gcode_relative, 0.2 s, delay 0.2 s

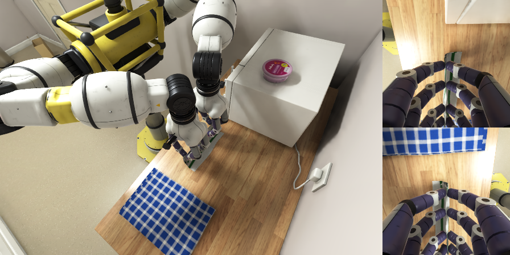R 720 -227 86, 1 0 -100, -100 -8 -1, 0, tips 29 -12 235, 29 13 235, -29 13 235, -29 -13 235. L 708 -81 85, 1 0 -100, 100 9 1, 0, tips 29 10 235, 29 -15 235, -29 -13 236, -29 12 236. Camera 1022 -467 797, -43 38 -82, 75 66 -9

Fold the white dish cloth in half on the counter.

T1 G91 G1 X-21.7 Y-2.2 Z-15.8
T2 G91 G1 X-22.8 Y-1.5 Z-15.3
